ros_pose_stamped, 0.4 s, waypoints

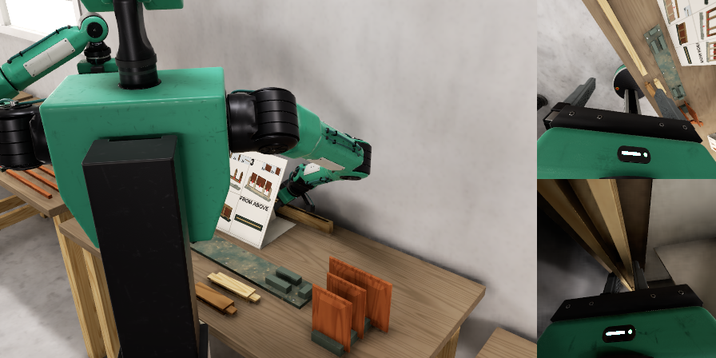R 723 -317 803, 47 42 -77, -69 73 -3, 22. L 512 176 1295, 0 0 -100, 0 -100 0, 110. Base. Camera -946 -172 1775, 89 -6 -46, -8 -100 -3
right_pose: {position: {x: 0.7227, y: -0.3174, z: 0.8030}, orientation: {x: -0.352, y: 0.873, z: 0.113, w: 0.317}}
right_gripper: {position: 0.0218}
left_pose: {position: {x: 0.5118, y: 0.1760, z: 1.2950}, orientation: {x: -1.000, y: 0.000, z: 0.001, w: 0.000}}
left_gripper: {position: 0.1100}
base: {forward: 0.0000, left: 0.0000, turn_left: 0.000}

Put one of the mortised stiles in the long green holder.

right_pose: {position: {x: 0.7170, y: -0.3220, z: 0.8114}, orientation: {x: -0.353, y: 0.873, z: 0.113, w: 0.317}}
right_gripper: {position: 0.0000}
left_pose: {position: {x: 0.5121, y: 0.1759, z: 1.2949}, orientation: {x: -1.000, y: 0.000, z: 0.000, w: 0.000}}
base: {forward: 0.0002, left: 0.0000, turn_left: 0.000}
